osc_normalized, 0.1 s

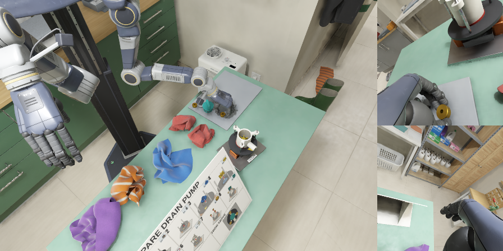R 544 -60 527, 0 0 -100, 100 0 0, 96, tips 15 -12 123, 21 106 124, 4 106 125, -13 107 122, -28 104 102. L 333 482 24, 0 0 -100, -68 -73 0, 20, tips 15 -28 125, 24 -62 126, 6 -63 126, -10 -40 66, -22 -39 60. Base. Camera 929 82 966, -54 20 -82, 44 90 -7

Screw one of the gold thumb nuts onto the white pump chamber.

[0.000, 0.000, 0.000, 0.000, 0.000, 0.000, -1.00, 0.000, 0.000, 0.000, 0.000, 0.000, 0.000, 0.000, 0.000, 0.000, 0.000, 0.000, 0.000, 0.000, 0.000, 0.000, 0.000, 0.000, 0.000, 0.000, 0.000, 0.000, 0.90, 0.004, -0.038, -0.004, -0.005, 0.018, 0.002, 0.000, -0.026, 0.001, 0.000, 0.000, 0.000, 0.000, 0.000, 0.000, 0.000, 0.000, 0.000]
